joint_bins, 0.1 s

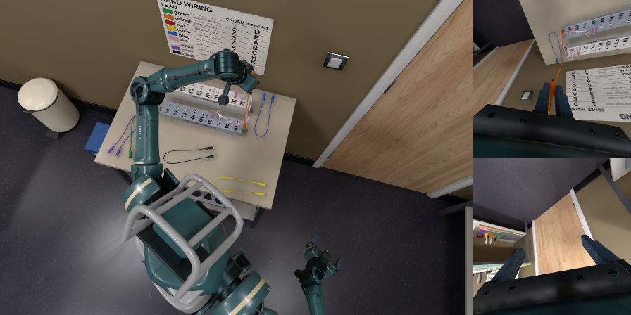R joints 80 89 -109 136 -159 49 -104, 410 -329 99, 71 0 -71, 0 100 0, 110. L joints 127 43 -82 86 94 -106 48, 499 250 497, 47 4 -88, -9 100 0, 12. Torso joints 389. Base. Camera 63 -134 1344, 26 24 -93, 74 -68 3

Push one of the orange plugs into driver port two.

128 128 128 128 128 128 128 255 129 131 129 127 128 127 125 0 128 128 128 128
